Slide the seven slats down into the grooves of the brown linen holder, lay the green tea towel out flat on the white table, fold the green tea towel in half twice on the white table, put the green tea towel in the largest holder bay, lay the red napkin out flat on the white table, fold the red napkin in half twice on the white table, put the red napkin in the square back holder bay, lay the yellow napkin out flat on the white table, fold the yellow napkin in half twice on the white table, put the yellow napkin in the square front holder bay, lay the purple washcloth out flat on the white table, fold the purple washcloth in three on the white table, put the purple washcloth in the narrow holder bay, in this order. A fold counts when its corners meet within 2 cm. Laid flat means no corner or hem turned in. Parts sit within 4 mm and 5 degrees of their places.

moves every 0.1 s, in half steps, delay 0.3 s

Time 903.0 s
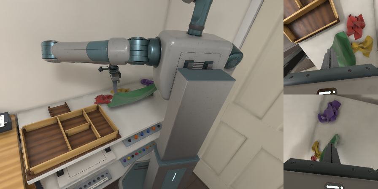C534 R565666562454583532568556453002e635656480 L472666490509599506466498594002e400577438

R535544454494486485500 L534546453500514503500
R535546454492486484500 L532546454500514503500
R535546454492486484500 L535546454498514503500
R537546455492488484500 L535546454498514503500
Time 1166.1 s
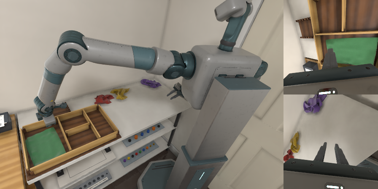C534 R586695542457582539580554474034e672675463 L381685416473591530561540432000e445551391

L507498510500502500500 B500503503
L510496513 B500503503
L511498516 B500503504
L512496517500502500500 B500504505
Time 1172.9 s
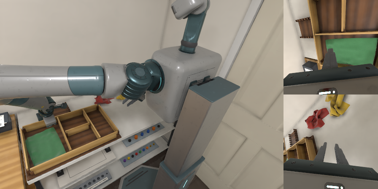C534 R489695499445582517584554510034e601675464 L382685416473591530562541433000e403561337

L504492498500500500514
L505484496500500500517
L506472495
L506460492500500500512
L507452490
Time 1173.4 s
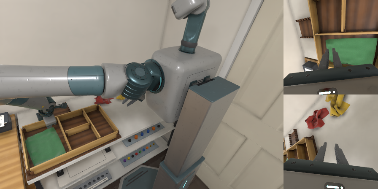C534 R489695499445582517584554510034e600675464 L382685416473591530562541433017e403561337

L509452492500500500505
L510460493
L508470496
hold
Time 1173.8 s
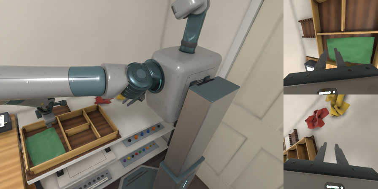C534 R489695499445582517584554510034e601675464 L382679415473591530562541433034e405559332

L504490498
hold
hold
hold
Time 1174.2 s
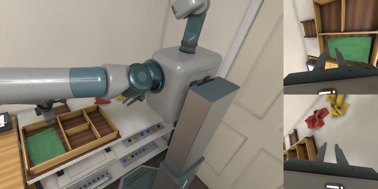C534 R489695499445582517584554510034e601675464 L383674414473591531562541433034e407558328

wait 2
L501498498
L500496497
hold
L501496498
hold
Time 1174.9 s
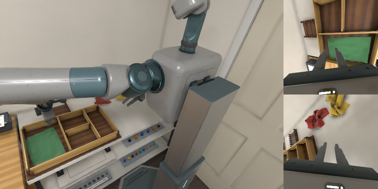C534 R489695499445582517584554510034e600675464 L383674414473591530562541433034e407558328

L503498500
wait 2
L501496498
L500496497499500502500
L495496494499498502500
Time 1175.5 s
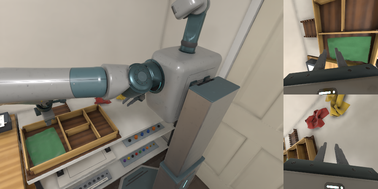C534 R489695499445582517584554510034e600675464 L383674414473591530562540433034e407558327

L491496488
L487496485498496503500
L482496481498496503500
L480496477498494503500
L475496473498494503500
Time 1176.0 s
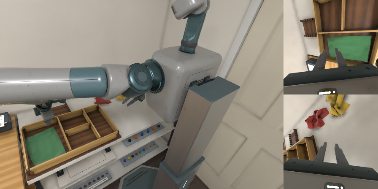C534 R489695499445582517584554510034e600675464 L382674413473591530562540433034e407558327

L473496469495492504500
L470494467495492504500
L471496463495490504500
L469496461495490504500e509506482
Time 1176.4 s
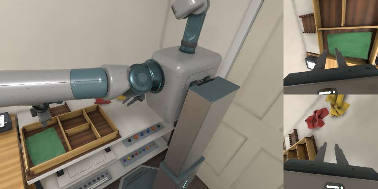C534 R489695499445582517584554510034e601675464 L378674409470591528564540434034e408559324

L469498459493490502500e509510482
L468500456493490502500e510514480
L470502454493490502500e510518480
L471504455494490501500e511520478
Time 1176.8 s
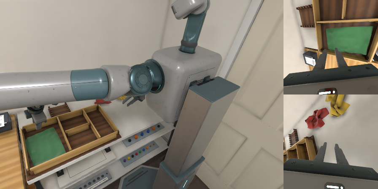C534 R489695499445582517584554510034e601675464 L373674404468592524566540436034e410560322

L474506455493490500500e511526478
L477510457494490498500e512532481
L480512460492492497500e511534483
L485516463494492495500e509538484
